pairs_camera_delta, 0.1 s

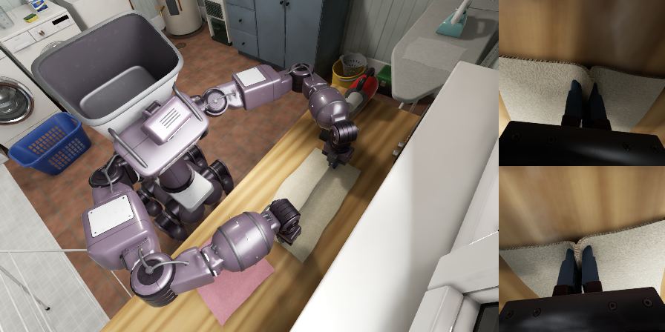R 112 230 806, 10 56 82, -74 -51 44, 6. L 328 -12 942, 11 56 82, 74 50 -44, 6. Camera 820, -11 -56 -82

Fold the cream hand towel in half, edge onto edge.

R: position x=-2 y=-6 z=-10 rotation rx=+0.1 ry=-0.7 rz=+0.4 grip=-1 | L: position x=+0 y=-7 z=-10 rotation rx=+0.1 ry=-0.1 rz=+0.0 grip=-1
